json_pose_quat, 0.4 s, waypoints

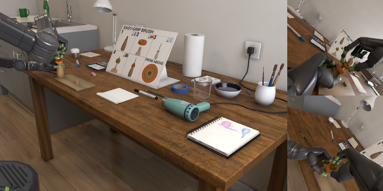R 466 -51 126, 0 0 -100, 87 50 0, 17, tips 15 31 124, 24 63 125, 6 63 125, -10 43 56, -22 42 51. L 470 -50 74, 17 -98 -9, -98 -17 -5, 21, tips 15 -25 125, 21 -60 126, 4 -62 125, -12 -65 121, -28 -61 109. Base. Camera -193 -1395 476, 64 67 -37, 72 -69 0
{"right": {"position": [0.466, -0.051, 0.126], "rotation": [0.001, -0.501, -0.865, 0.000], "gripper": 0.017, "thumb": [0.015, 0.031, 0.124], "index": [0.024, 0.063, 0.125], "middle": [0.006, 0.063, 0.125], "ring": [-0.010, 0.043, 0.056], "little": [-0.022, 0.042, 0.051]}, "left": {"position": [0.470, -0.050, 0.074], "rotation": [0.420, 0.551, -0.490, 0.528], "gripper": 0.021, "thumb": [0.015, -0.025, 0.125], "index": [0.021, -0.060, 0.126], "middle": [0.004, -0.062, 0.125], "ring": [-0.012, -0.065, 0.121], "little": [-0.028, -0.061, 0.109]}, "base": [0.000, 0.000, 0.000]}

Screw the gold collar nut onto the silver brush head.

{"right": {"position": [0.467, -0.051, 0.121], "gripper": 0.003, "thumb": [0.016, 0.046, 0.120], "index": [0.022, 0.055, 0.123], "middle": [0.006, 0.057, 0.122], "little": [-0.021, 0.041, 0.051]}, "left": {"position": [0.470, -0.050, 0.073], "gripper": 0.006, "thumb": [0.015, -0.054, 0.115], "index": [0.020, -0.044, 0.120], "middle": [0.005, -0.052, 0.121], "ring": [-0.012, -0.062, 0.120]}}
